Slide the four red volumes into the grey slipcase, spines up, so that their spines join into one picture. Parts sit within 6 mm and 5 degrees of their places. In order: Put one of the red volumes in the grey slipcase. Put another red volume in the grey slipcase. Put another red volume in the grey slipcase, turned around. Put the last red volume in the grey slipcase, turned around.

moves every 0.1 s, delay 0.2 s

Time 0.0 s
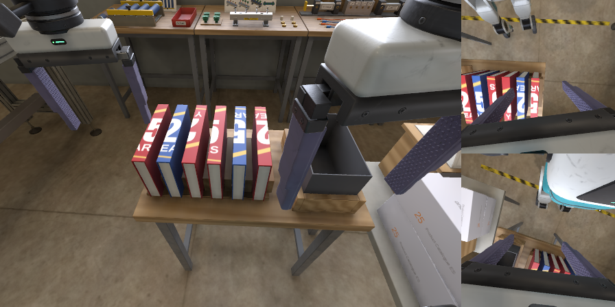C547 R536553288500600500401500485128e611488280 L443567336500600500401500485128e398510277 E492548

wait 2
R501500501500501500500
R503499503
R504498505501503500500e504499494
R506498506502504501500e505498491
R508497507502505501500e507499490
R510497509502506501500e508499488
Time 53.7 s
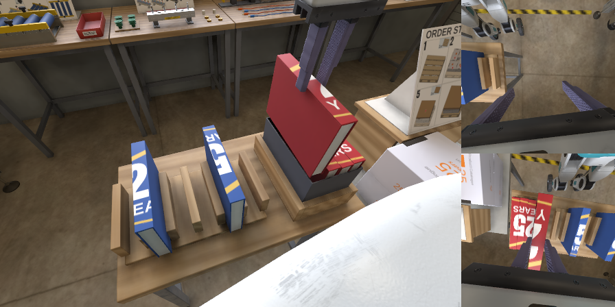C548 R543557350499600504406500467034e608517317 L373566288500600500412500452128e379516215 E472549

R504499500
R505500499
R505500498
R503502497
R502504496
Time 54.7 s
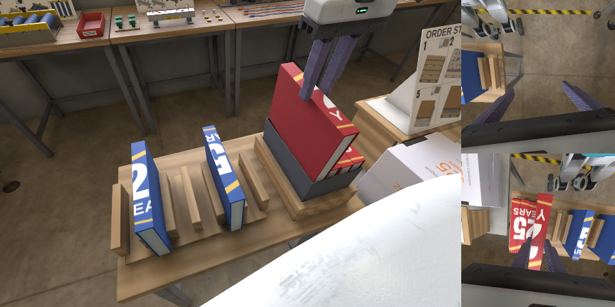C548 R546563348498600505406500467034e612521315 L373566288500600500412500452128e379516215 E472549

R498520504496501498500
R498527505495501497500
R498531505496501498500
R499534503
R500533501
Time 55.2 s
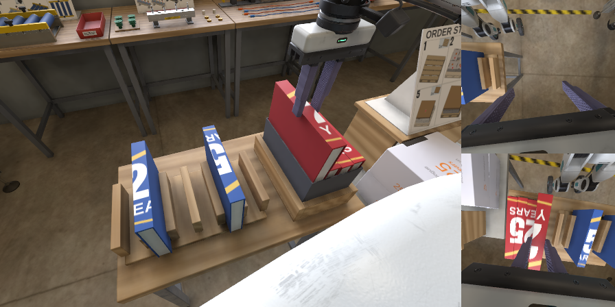C548 R545577350500600500406499467034e611524317 L373566288500600500412500452128e379516215 E472549

R500528499
R500521499499500499500e499501501
R500514499
R500508500
hold
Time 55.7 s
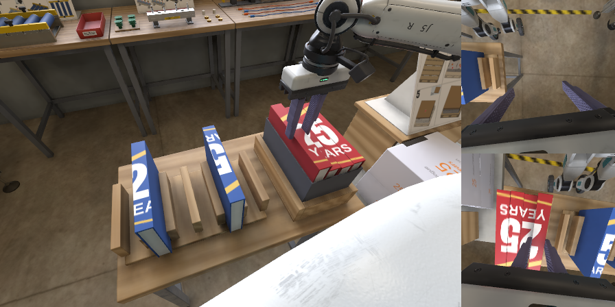C548 R545593351500600499406500467034e611527317 L373566288500600500412500452128e379516215 E472549

R500498500
hold
hold
R500499499500501500520
hold
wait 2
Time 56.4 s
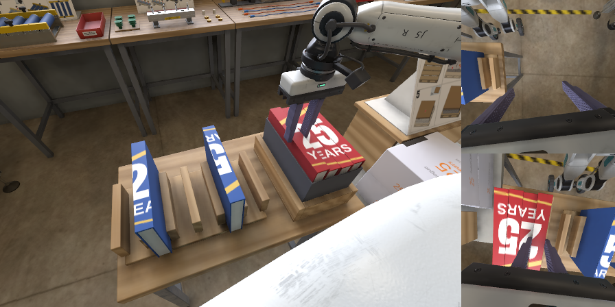C548 R545595351500600499406500467034e611528317 L373566288500600500412500452128e379516215 E472549

R500500499500500500500
R500501500
R500499500
R500493500
R500484500
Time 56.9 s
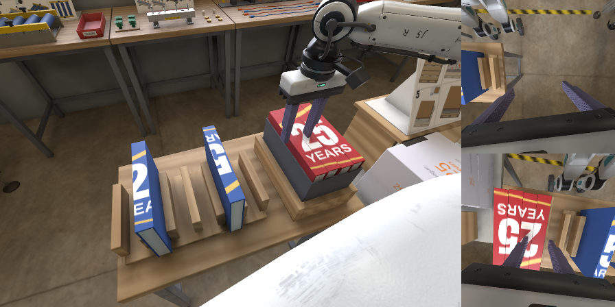C548 R545594351500600499406500467054e611528317 L373566288500600500412500452128e379516215 E472549

R501468497
R502455493
R504449486
R507450481
R507461482
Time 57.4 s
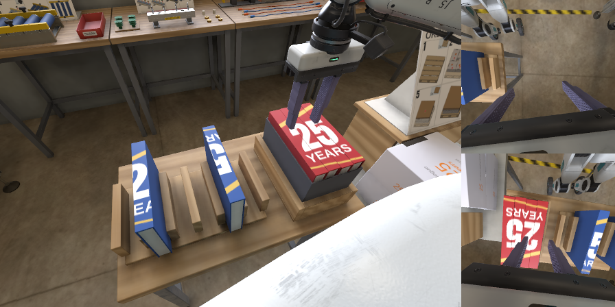C548 R546576347500600499406500467054e612524316 L373566288500600500412500452128e379516215 E472549

R505474487
R502485492e500492498
R501493496e499494499
hold
R500500500
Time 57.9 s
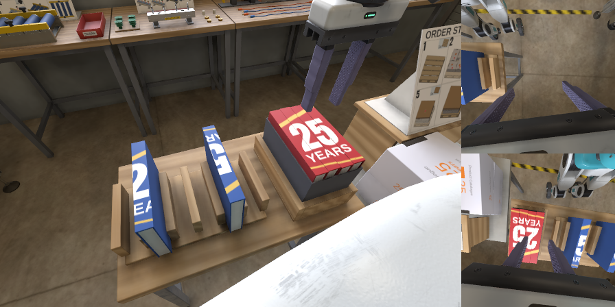C548 R548562341500600499406500467054e613521314 L373566288500600500412500452128e379516215 E472549

hold
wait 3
R500500501
hold
R501501501
hold
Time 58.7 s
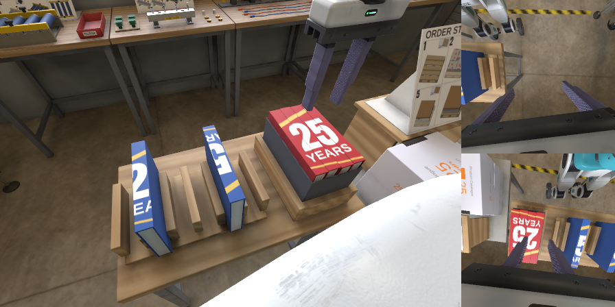C548 R548562341500600499406500467054e613521314 L373566288500600500412500452128e379516215 E472549

R500500500
hold
hold
hold
hold
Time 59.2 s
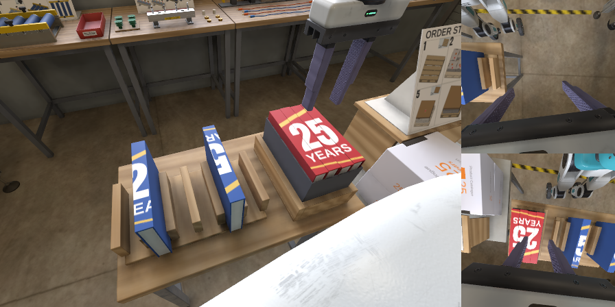C548 R548562341500600499406500467054e613521314 L373566288500600500412500452128e379516215 E472549

hold
hold
hold
hold
hold
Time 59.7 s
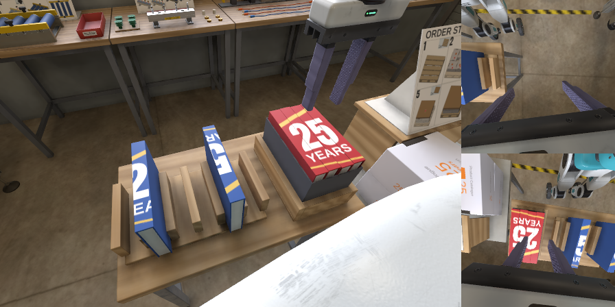C548 R548562341500600499406500467054e613521314 L373566288500600500412500452128e379516215 E472549

done
